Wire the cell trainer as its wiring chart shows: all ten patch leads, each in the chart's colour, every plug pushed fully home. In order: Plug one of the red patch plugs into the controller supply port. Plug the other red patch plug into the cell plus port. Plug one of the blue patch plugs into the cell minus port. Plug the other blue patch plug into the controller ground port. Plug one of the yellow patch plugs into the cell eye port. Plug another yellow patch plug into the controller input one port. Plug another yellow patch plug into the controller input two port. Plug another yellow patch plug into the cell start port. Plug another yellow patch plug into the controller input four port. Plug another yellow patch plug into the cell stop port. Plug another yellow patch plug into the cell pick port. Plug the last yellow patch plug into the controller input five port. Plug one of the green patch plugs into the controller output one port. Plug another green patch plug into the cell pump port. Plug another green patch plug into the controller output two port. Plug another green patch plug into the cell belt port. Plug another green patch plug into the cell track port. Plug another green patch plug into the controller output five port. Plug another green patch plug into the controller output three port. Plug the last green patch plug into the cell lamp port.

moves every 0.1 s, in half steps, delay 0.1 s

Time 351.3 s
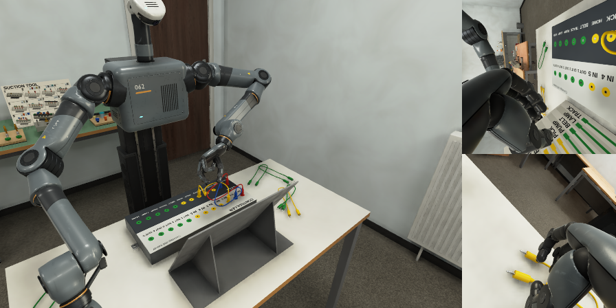C528 R432678340498600499580501441015t517525608i526568609m506544575r487541567e363603423 L487640466518568428597499524024t517474623i525433624m506433625r487460567e534574579

R504512500t500504499i500497499m500500499r500500499
R506518501500498500500t500502500i500498500m500500501r500499500
R506522501t500503499i500497499m500500499r500500499
R506524501500498500500t501508498i500493498m500500497r500500497
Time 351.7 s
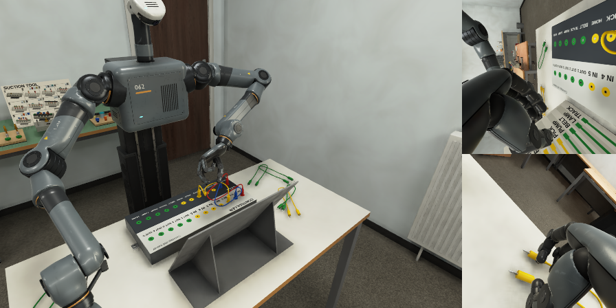C528 R433681340498600500581501442011t517527607i526566608m506544575r487540567e365604423 L487640466518568429597499524024t517474623i525433624m506433625r487460567e534574579

R504524500t500499500i500499500m500500499r500501500
R503524499500498500500i500503501m500500501r500500501
R498524499i500504502
R498520499i500502501
